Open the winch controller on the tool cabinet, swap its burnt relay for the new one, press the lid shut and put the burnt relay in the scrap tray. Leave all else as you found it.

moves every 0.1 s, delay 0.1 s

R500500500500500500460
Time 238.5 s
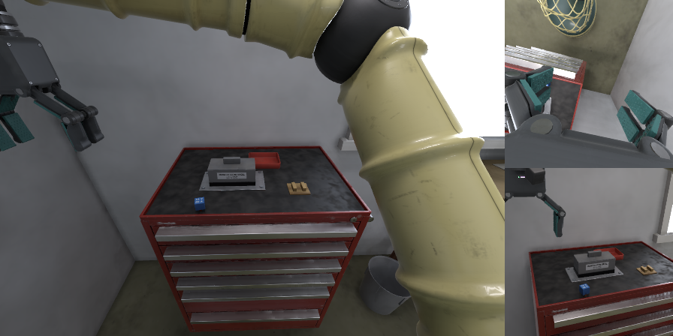C532 R420535322500600500400500501112e538498330

R502501503500501500460
R506503507500502500460
R513507515500505500460
R521511525500510500468
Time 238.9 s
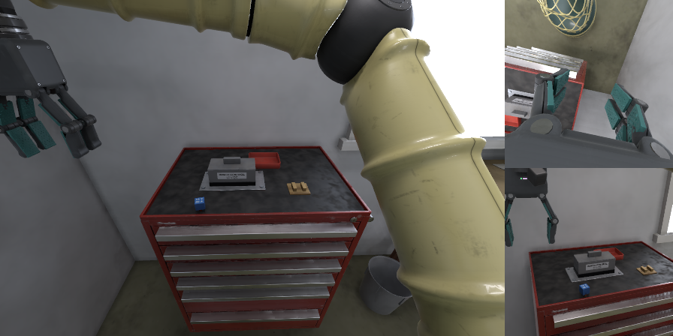C532 R423536326500600500400500505060e542498331

R528514531500514500500
R532516534500518500500
R532517535500521500500
R532518537500522500500
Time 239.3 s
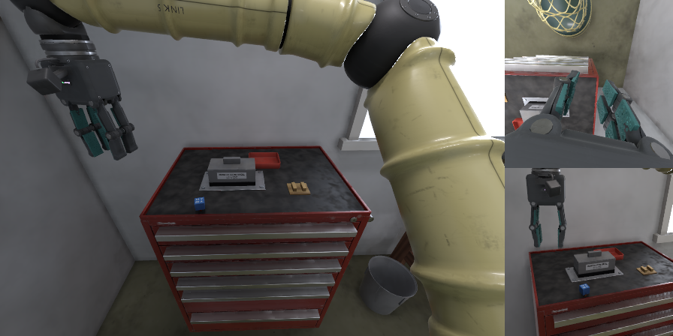C532 R436543340499600500405500531044e555501334

R533518537500524500500
R533516536500526500500
R532515536500527499500
R531516536500527499500
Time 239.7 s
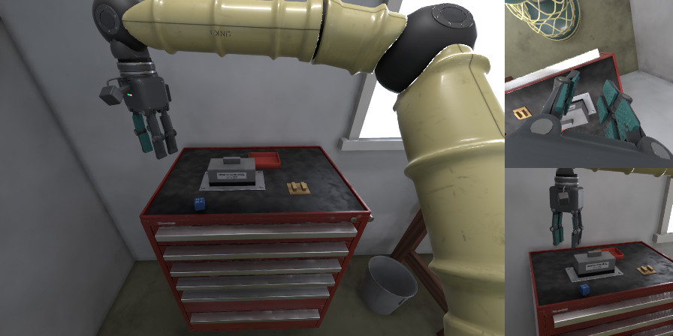C532 R451551357499600499424500565044e568502335

R530516537501526500500
R530516537501526500500
R532516537500526500500
R532516537500525500500
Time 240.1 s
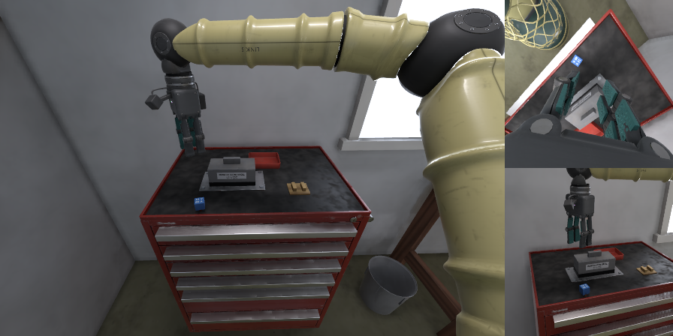C532 R465559373499600499456500590044e579504335

R531516538501523499500
R531516537501521499500
R529516533501517500500
R526517530501514500500
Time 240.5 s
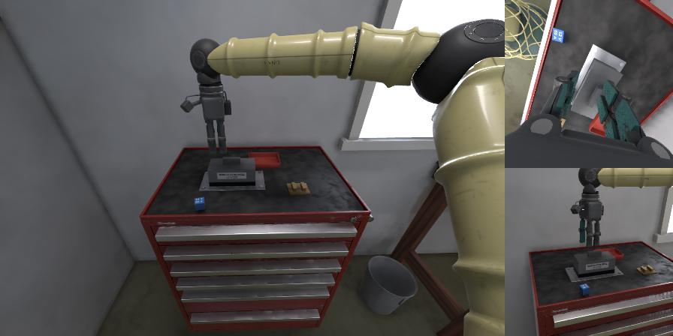C532 R479566389499600500487500599044e586507335

R519515522500510500500
R510513512500506500500
R504508504
hold
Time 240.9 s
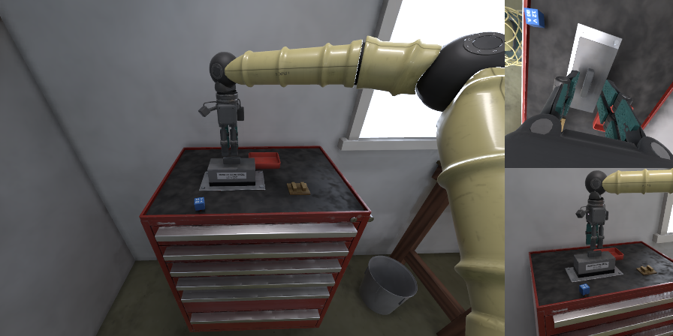C532 R484572396499600500497500600044e589510336

hold
hold
R500501500500500500486
R500504499e499498499
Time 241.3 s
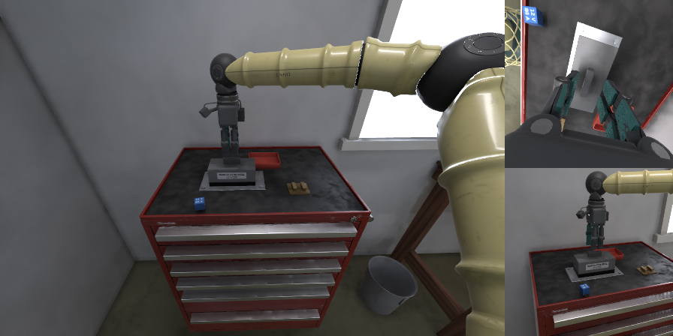C532 R484572396499600500497500600042e589510336

R501509498
R500515497
R501520498
R501518499
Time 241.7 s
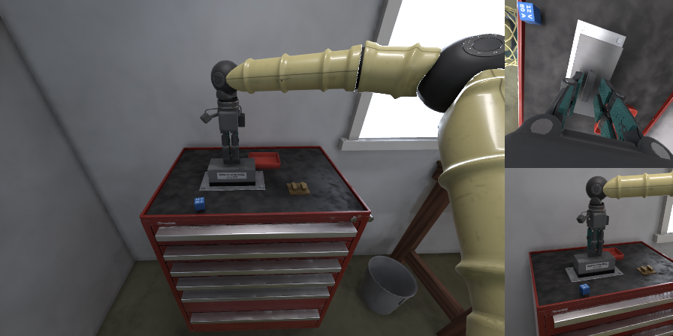C532 R485578395499600500497500600030e590511337

R500512499
hold
hold
R500500500500500500470
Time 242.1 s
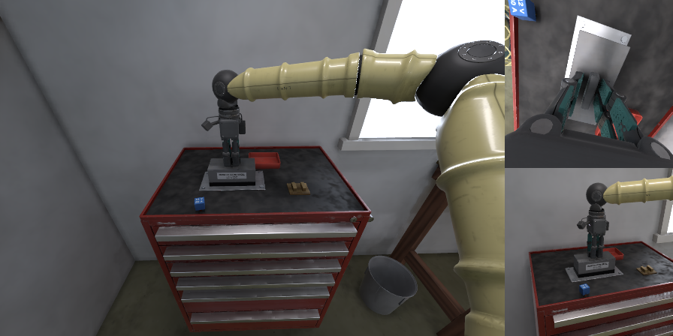C532 R485581395499600500497500600030e590512337

hold
hold
hold
hold
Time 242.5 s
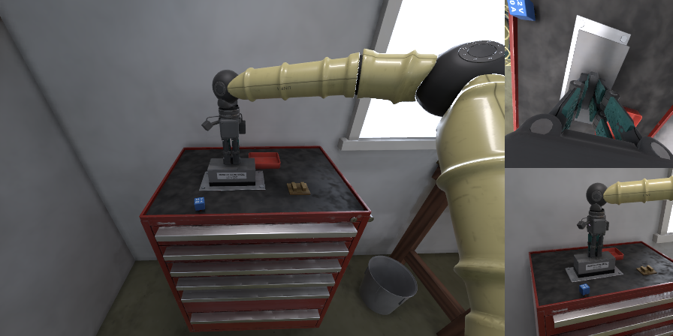C532 R485581395499600500497500600014e590512337

R499496499
R499492499
R499485499
R499483499
R500479500
